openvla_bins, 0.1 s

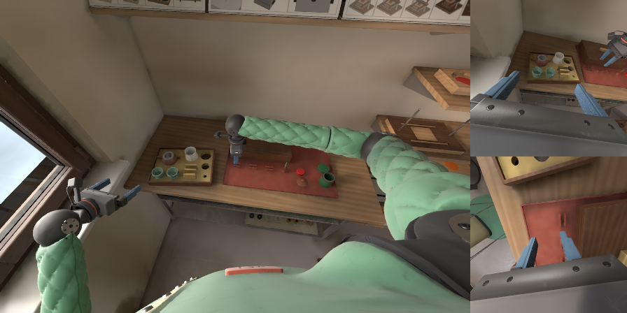R 5 4 912, 0 61 79, 2 -79 61, 45. L -395 102 654, 19 -36 91, 98 18 -13, 110. Base. Head -13 52. Camera 867, 0 -61 -79

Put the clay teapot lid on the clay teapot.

145 131 126 128 128 128 97 128 128 128 128 128 128 255 128 128 128 128 128
